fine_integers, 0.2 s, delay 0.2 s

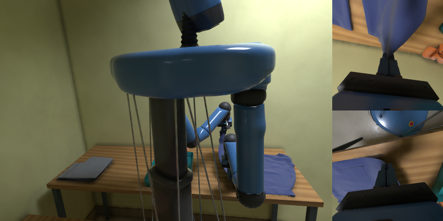R 289 -41 90, 11 7 -99, -56 83 -1, 6. L 599 182 202, 36 24 -90, -56 83 0, 7. Base. Camera -628 -534 746, 67 70 -25, 71 -70 -7
28917,-4104,9039,-8791,28831,455,635,59949,18162,20234,-7993,25906,1790,651,0,0,0

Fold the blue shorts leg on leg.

29079,-4304,9355,-8784,28827,550,564,60558,17027,21016,-7943,25825,1940,764,6,15,1
